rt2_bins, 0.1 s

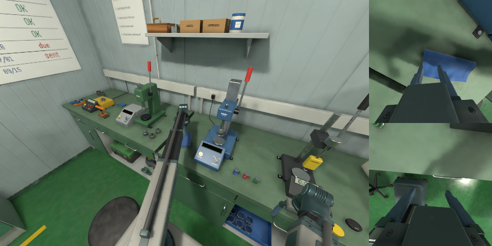R 451 -272 35, 0 0 -100, 0 -100 0, 80. L 766 438 37, -5 -13 -99, -73 -67 12, 37. Camera 38 44 751, 70 40 -59, 49 -87 0

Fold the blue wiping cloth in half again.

0 128 128 128 128 128 128 0 132 127 127 131 130 108 129
